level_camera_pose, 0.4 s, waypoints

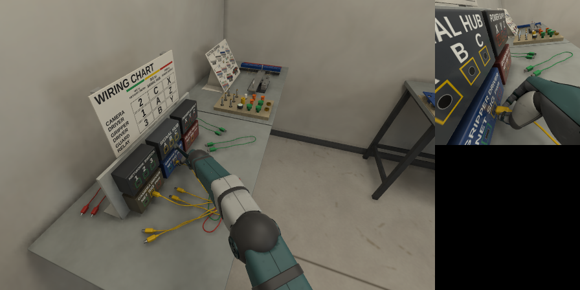R -168 660 636, -71 68 18, 45 23 86, 2, tips 13 35 124, 16 59 125, 7 45 63. Base. Head 46 41. Camera 710, 0 66 75, 100 0 0
R458665409429568518545523586002t500500500i500500500m500500500 B500500500 E500500

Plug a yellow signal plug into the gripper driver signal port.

R456665410429568518545524586000t510536482i508464480m500500499
